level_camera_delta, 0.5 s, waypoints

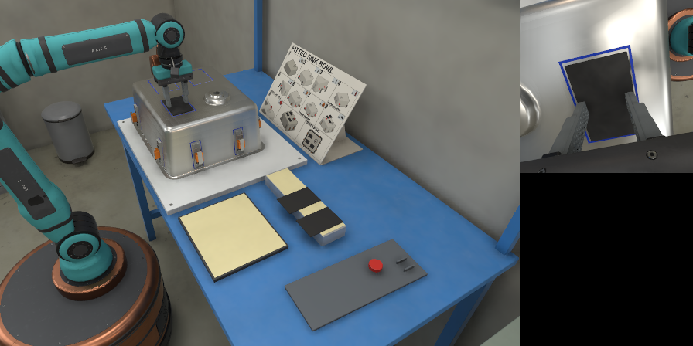R -267 603 1120, 0 100 0, -87 0 -50, 47. Base. Camera 794, 0 63 78, 100 0 0

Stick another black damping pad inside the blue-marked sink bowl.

R500469499500500499498 B500500500
